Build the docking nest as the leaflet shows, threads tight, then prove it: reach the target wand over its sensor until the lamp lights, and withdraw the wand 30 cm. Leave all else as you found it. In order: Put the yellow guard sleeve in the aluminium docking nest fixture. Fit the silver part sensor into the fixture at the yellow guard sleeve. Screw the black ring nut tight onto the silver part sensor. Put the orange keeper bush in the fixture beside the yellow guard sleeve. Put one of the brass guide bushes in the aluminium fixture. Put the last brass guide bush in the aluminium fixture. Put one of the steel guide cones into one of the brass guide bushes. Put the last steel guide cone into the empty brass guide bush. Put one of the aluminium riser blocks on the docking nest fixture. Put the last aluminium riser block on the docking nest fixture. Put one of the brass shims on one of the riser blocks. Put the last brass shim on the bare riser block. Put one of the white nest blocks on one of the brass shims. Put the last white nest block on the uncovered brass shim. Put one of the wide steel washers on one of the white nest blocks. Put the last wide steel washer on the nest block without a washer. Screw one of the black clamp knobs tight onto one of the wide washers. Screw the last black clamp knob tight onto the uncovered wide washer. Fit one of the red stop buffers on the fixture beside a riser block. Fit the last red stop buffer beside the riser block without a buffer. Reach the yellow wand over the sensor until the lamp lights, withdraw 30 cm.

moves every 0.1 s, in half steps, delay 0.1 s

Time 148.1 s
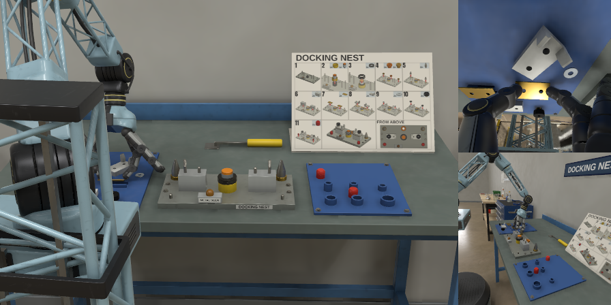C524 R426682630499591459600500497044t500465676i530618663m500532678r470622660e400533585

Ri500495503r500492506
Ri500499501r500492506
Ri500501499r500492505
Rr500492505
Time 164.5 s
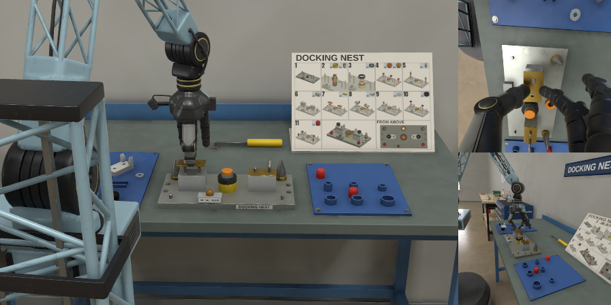C524 R479663615500600500504500600016t500480676i530594676m500519679r470595676e438508550

R500512500
R501512499
R501512499
R500512500
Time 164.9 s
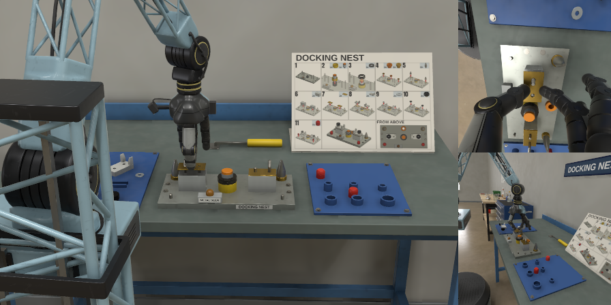C524 R479666615500600500504500600016t500480676i530594676m500519679r470595676e438509551

R500510500
R500510500
R500510500
R500510500
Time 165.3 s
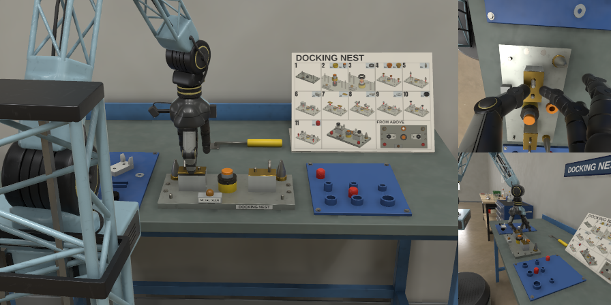C524 R479668615500600500504500600016t500480676i530594676m500519679r470595676e439510553

hold
R500500500
hold
hold
hold
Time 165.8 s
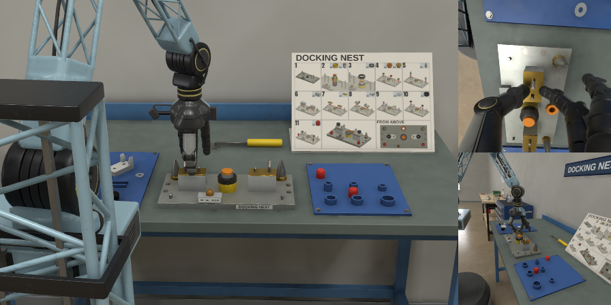C524 R479669615500600500504500600016t500479676i530594676m500518679r470595676e439510554

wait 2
Rr500499500
R499500499t500509497i500505498m500487495r500504498
Rt500503498i500517491m500495497r500516491
Rt500498499i500519489m500502499r500522487
Rt500496500i500521487m500504500r500521486
Rt500496500i500517487m500504500r500515488
Rt500498500m500502500r500510492
